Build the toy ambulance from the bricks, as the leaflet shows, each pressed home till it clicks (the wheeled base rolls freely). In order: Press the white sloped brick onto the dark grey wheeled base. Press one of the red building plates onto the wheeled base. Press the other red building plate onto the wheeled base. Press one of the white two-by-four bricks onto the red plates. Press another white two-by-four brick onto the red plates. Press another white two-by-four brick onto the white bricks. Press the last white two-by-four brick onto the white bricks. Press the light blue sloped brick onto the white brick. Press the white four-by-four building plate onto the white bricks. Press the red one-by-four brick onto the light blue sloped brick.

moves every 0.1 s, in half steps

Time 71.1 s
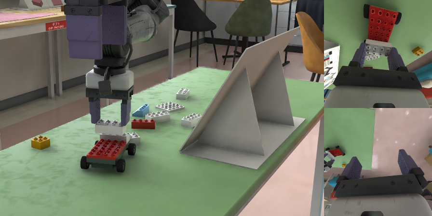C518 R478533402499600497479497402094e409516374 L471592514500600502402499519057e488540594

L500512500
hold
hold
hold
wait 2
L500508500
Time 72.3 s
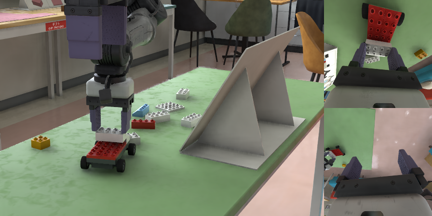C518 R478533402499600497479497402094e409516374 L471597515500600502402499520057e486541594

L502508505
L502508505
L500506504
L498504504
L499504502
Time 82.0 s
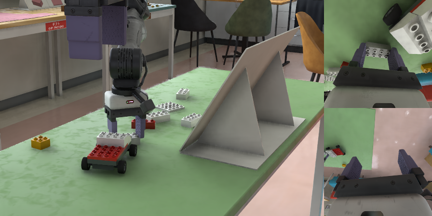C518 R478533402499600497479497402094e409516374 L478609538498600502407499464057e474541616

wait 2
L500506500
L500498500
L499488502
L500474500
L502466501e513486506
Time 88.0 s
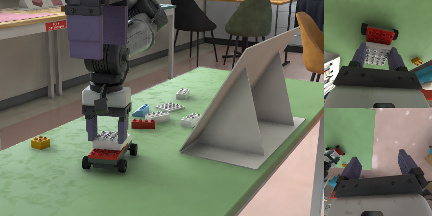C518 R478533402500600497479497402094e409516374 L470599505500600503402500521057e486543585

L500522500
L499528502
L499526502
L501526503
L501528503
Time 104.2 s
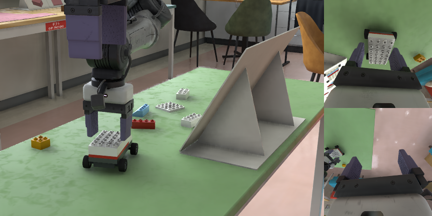C518 R478533402500600497479497402094e409516374 L472595504500600503406499533065e489541582

L549488571500552500500
L559492584500560500500
L562496592500564500500
L560500595500566500500
L558504594500566500500e513432578
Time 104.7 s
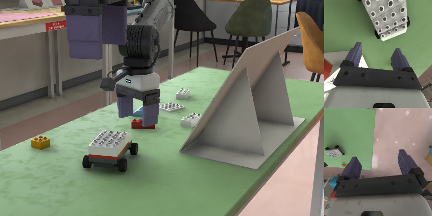C518 R478533402500600497479497402094e409516374 L487594527502600502438499578076e496526602

L557508592500566500500
L560514591500564500500
L561522593500564500500
L559522593500564500500
L557520592500566500500
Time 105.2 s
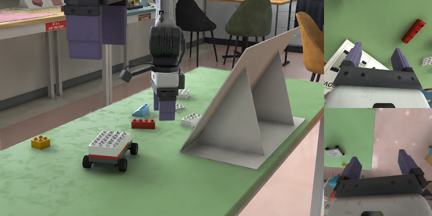C518 R478533402500600497479497402094e409516374 L502598550502600500491500600076e495512619

L556516589500566500500
L559512588500566500500
L560508586501564498500
L557508583501558498500
L548514570500550500500
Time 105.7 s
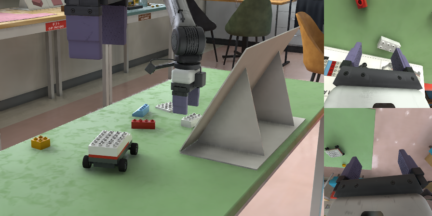C518 R478533402500600497479497402094e409516374 L517601573503600499545500589076e492502629

L536518551500538500500
L521522531500524500500e503498497
L509522515
L503518503
L500512500
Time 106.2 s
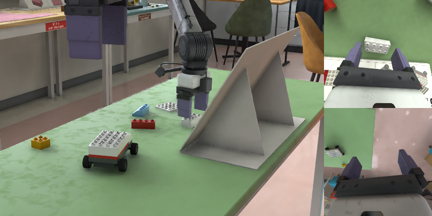C518 R478533402499600497479497402094e409516374 L521607579502600499558500581076e492502629

L501508498
hold
hold
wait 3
L496502498
L495506498
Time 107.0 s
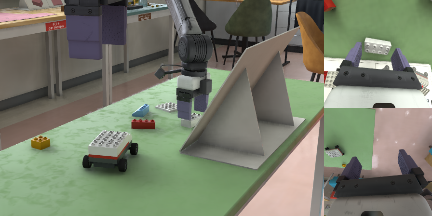C518 R478533402499600497479497402094e409516374 L521607578502600499558500582076e492503629

L495508498
L498508499
L500506500
hold
hold
L500500500500500500482
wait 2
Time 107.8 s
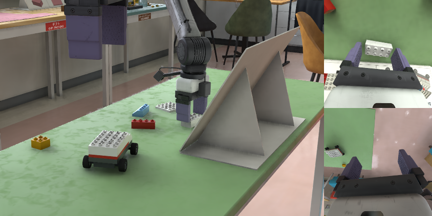C518 R478533402499600497479497402094e409516374 L520609578502600499558500582076e492504628

hold
hold
hold
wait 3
L500504500
L499508502
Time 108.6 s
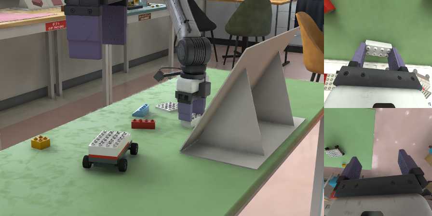C518 R478533402499600497479497402094e409516374 L520609578502600499558500582058e492504628

hold
L499508502500500500489
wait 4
L497510501
L498508499
L500500500
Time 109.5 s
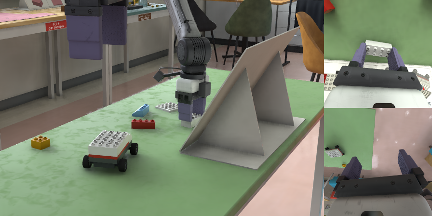C518 R478533402500600497479497402094e409516374 L520609578503600499558499582057e492504628

L500488500
L500474500
L501466498
L500466500
L500470500
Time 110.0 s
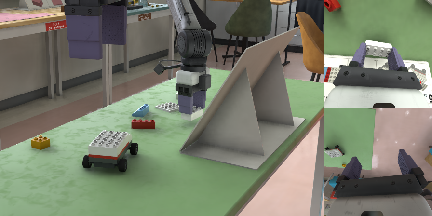C518 R478533402500600497479497402094e409516374 L520603578503600499558500582057e491501630

L499478502
L499486502
hold
hold
hold
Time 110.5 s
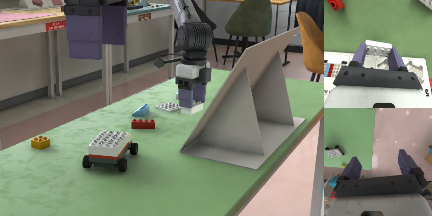C518 R478533402499600497479497402094e409516374 L520600578502600499558500582057e491499632

L493500490
L488496479500498500500
L474494460500494500500
L463494446500492500500
L448492430500490500500
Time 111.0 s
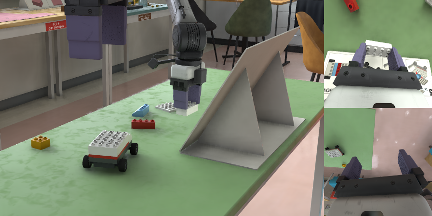C518 R478533402499600497479497402094e409516374 L515599571503600499555499584057e492500630

L439490422500488500500e519516467
L437484417500486500500e522516462
L439478416500486500500
L441474416499486502500
L443474417499488502500
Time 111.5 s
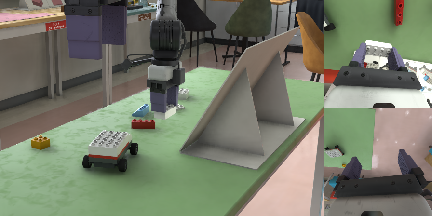C518 R478533402499600497479497402094e409516374 L501595552503600499546499589057e497505620

L442474419500488500500
L438478419500488500500
L436486418500486500500
L437492417500486500500
L436494414500488500500
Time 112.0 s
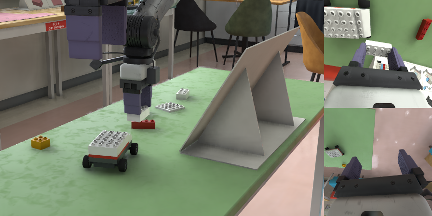C518 R478533402499600497479497402094e409516374 L484589528503600500533499594057e502514603

L434494413499488502500
L438496415500488500500
L442498419500488500500
L453504433500490500500
L467508452498492499500
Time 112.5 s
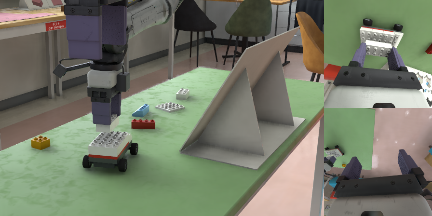C518 R478533402499600497479497402094e409516374 L468589507503600500523499597057e501525580

L480512476
L491516491
L496516498
L497510501
L499504502
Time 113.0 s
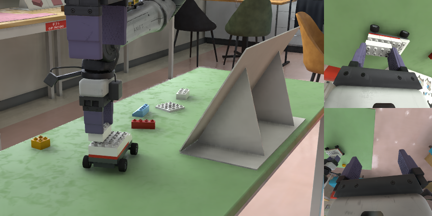C518 R478533402499600497479497402094e409516374 L465592504503600500521500598057e500528576

hold
hold
hold
L500508500502498501500
L499514502
